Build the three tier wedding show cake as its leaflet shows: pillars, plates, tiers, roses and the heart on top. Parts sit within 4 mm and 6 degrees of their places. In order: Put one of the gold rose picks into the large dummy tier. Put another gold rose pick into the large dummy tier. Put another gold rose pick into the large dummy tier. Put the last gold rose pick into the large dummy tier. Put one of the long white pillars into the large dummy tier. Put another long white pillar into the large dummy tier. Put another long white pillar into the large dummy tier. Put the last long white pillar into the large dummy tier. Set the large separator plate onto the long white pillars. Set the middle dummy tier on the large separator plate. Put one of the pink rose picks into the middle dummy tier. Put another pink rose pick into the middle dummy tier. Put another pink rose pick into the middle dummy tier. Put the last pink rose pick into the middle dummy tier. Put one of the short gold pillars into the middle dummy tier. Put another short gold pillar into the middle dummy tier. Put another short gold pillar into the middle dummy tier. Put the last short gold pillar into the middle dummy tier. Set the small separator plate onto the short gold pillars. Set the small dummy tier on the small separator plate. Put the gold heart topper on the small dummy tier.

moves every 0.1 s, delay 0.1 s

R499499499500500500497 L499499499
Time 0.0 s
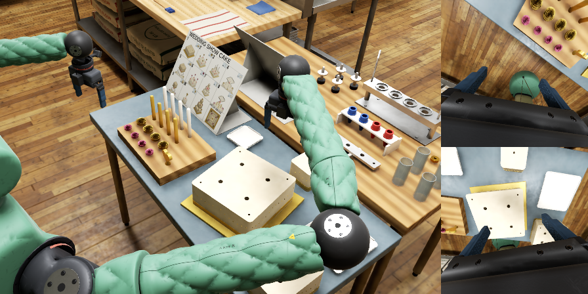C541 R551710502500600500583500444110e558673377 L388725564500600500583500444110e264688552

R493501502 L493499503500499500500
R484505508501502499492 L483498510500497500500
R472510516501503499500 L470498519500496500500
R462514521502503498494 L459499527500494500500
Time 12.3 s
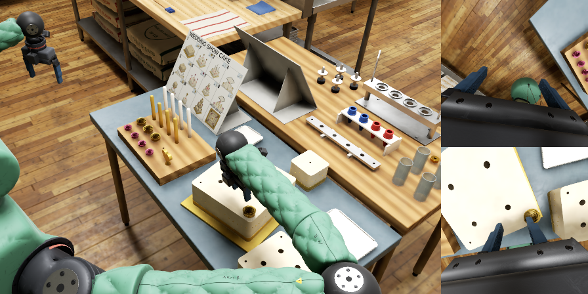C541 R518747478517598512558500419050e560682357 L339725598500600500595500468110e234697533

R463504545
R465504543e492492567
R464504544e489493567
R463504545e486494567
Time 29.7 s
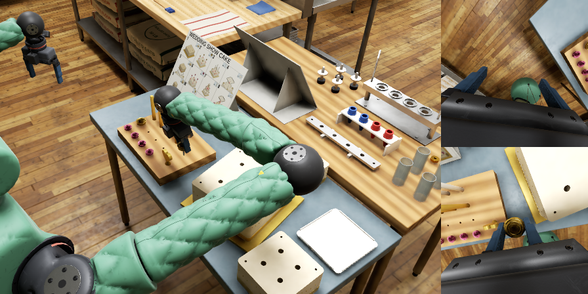C541 R474744522517598512558500419039e545671423 L339725598500600500595500468110e234697533

R529492454e518502452
R528499455e517508453
R522508466
R512516480
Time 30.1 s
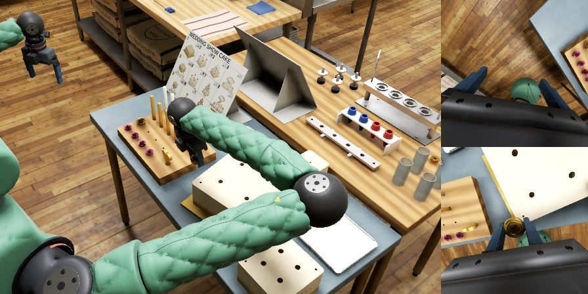C541 R485742504517598512558500419039e554671401 L339725598500600500595500468110e234698533

R505517492
R501509498
hold
hold
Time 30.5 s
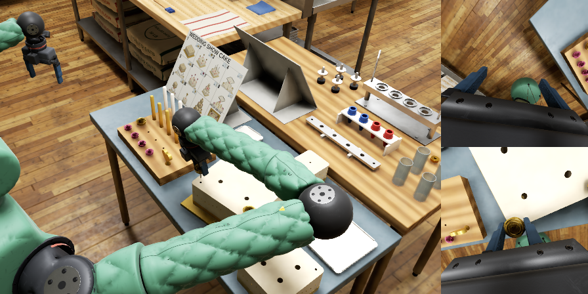C541 R488747501517598512558500419039e556675396 L339725598500600500595500468110e234698533

hold
hold
R500499499
hold
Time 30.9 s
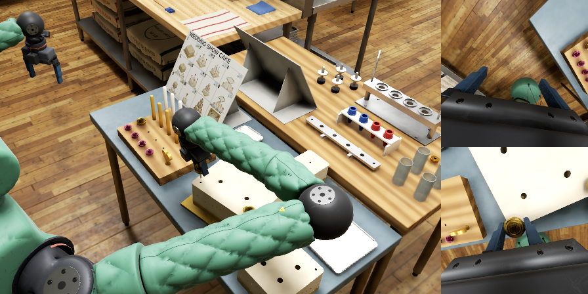C541 R488747501517598512558500419039e556675396 L339725598500600500595500468110e234698533

hold
R500499499
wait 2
R500506498
R500513498
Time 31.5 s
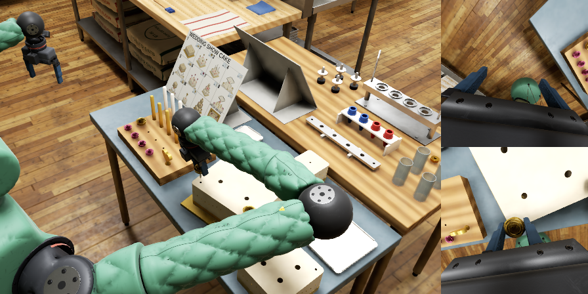C541 R487747501517598512558500419039e556676396 L339725598500600500595500468110e234698533

R500515498
R500512499
R500514499e500506507
R500516499
